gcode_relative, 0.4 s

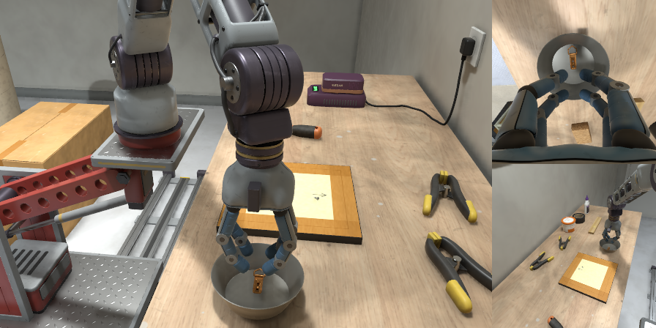R 618 -512 76, 1 -7 -100, 100 -3 1, 16, tips 18 -16 147, 18 16 147, -18 16 146, -18 -16 146. Camera 659 -971 478, -11 87 -48, 99 12 0

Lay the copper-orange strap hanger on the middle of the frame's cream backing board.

G91 G1 X-0.1 Y-1.4 Z-20.0 A0.1 B0.0 C0.5 S16.5
